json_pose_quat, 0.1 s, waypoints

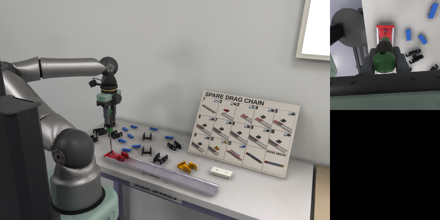R 381 146 181, -1 0 -100, 100 7 -1, 32. Base. Camera -469 -567 603, 83 45 -32, 48 -88 2
{"arm": {"position": [0.381, 0.146, 0.181], "rotation": [0.004, -0.681, -0.732, 0.003], "gripper": 0.032}, "base": [0.000, 0.000, 0.000]}

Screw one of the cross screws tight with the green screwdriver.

{"arm": {"position": [0.381, 0.146, 0.177], "rotation": [0.004, -0.768, -0.640, 0.003], "gripper": 0.022}, "base": [0.000, -0.001, 0.000]}
